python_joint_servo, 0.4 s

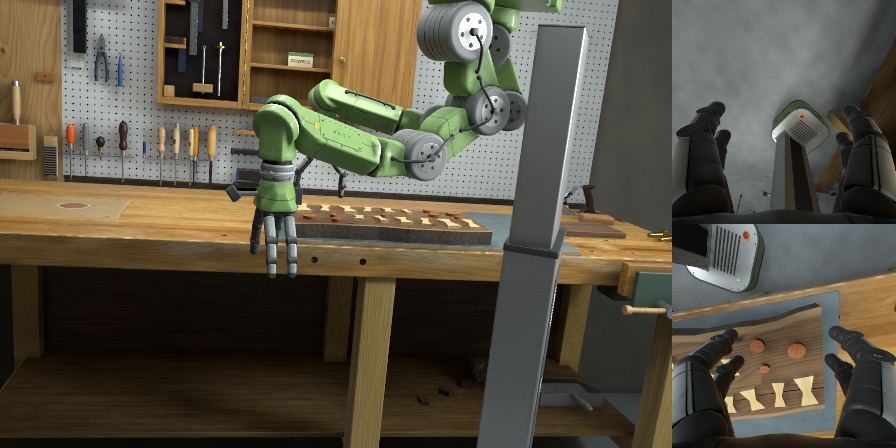R joints -13 -25 88 40 47 -130 39, 472 -105 1014, 0 -1 -100, 93 37 0, 102, tips 18 -59 147, 18 58 147, -18 58 147, -18 -58 147. L joints 51 -29 73 63 51 -136 131, 310 480 982, -1 0 -100, 65 -76 0, 126, tips 18 74 147, 18 -74 147, -18 -74 147, -18 74 147. Torso joints 838. Base. Camera -214 1524 1315, 35 -91 -22, -92 -38 8
right.servo_j([-0.235, -0.429, 1.539, 0.700, 0.815, -2.275, 0.683])
right.gripper.move(0.102)
right.move_thumb(0.018, -0.059, 0.147)
right.move_index(0.018, 0.058, 0.147)
right.move_middle(-0.018, 0.058, 0.147)
right.move_ring(-0.018, -0.058, 0.147)
left.servo_j([0.886, -0.505, 1.270, 1.100, 0.892, -2.380, 2.292])
left.gripper.move(0.126)
left.move_thumb(0.018, 0.074, 0.147)
left.move_index(0.018, -0.074, 0.147)
left.move_middle(-0.018, -0.074, 0.147)
left.move_ring(-0.018, 0.074, 0.147)
torso.move(0.838)
base.move(0.000, 0.000, 0.000)

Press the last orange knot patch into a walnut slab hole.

right.servo_j([-0.255, -0.455, 1.558, 0.702, 0.823, -2.281, 0.709])
right.gripper.move(0.126)
right.move_thumb(0.018, -0.075, 0.147)
right.move_index(0.018, 0.074, 0.147)
right.move_middle(-0.018, 0.073, 0.147)
right.move_ring(-0.018, -0.073, 0.147)
left.servo_j([0.886, -0.504, 1.268, 1.099, 0.892, -2.378, 2.291])
